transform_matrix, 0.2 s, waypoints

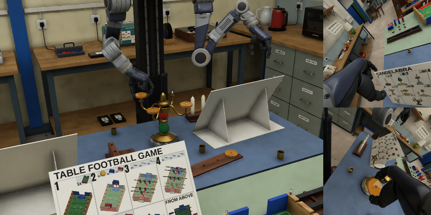R 199 -165 229, 0 0 -100, 26 97 0, 48, tips 15 15 124, 24 79 125, 6 79 125, -10 42 56, -22 42 51. L 303 400 367, 1 0 -100, -88 -47 0, 43, tips 15 -7 124, 15 -87 126, 6 -44 74, -10 -40 66, -21 -39 60. Base. Camera 1673 -650 811, -86 34 -39, 38 92 -3
right matrix: -0.966 0.260 -0.001 0.199 0.260 0.965 0.005 -0.165 0.002 0.004 -1.000 0.229; gripper: 0.048; thumb: 0.015 0.015 0.124; index: 0.024 0.079 0.125; middle: 0.006 0.079 0.125; ring: -0.010 0.042 0.056; little: -0.022 0.042 0.051
left matrix: 0.471 -0.882 0.005 0.303 -0.882 -0.471 -0.001 0.400 0.003 -0.005 -1.000 0.367; gripper: 0.043; thumb: 0.015 -0.007 0.124; index: 0.015 -0.087 0.126; middle: 0.006 -0.044 0.074; ring: -0.010 -0.040 0.066; little: -0.021 -0.039 0.060
base: 0.000 0.000 0.000

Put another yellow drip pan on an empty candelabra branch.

right matrix: -0.968 0.252 0.005 0.199 0.252 0.968 -0.002 -0.164 -0.005 0.000 -1.000 0.223; gripper: 0.033; thumb: 0.016 0.037 0.120; index: 0.023 0.066 0.123; middle: 0.006 0.067 0.122
left matrix: 0.471 -0.882 0.006 0.303 -0.882 -0.471 -0.001 0.400 0.004 -0.005 -1.000 0.367
